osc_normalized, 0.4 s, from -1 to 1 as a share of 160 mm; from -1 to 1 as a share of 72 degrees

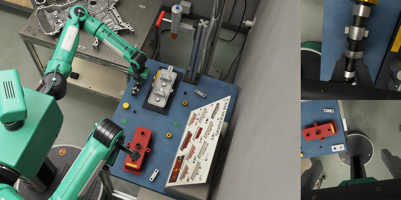R 501 -18 524, 0 0 -100, 0 -100 0, 110. L 351 582 31, 0 0 -100, 100 0 0, 18. Base. Camera 747 -351 1672, -16 45 -88, 94 34 1

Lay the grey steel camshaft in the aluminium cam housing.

[0.000, 0.000, 0.000, 0.000, 0.000, 0.000, -1.00, 0.000, 0.002, 0.085, -0.001, 0.002, 0.000, 1.00, 0.000, 0.000, 0.000]
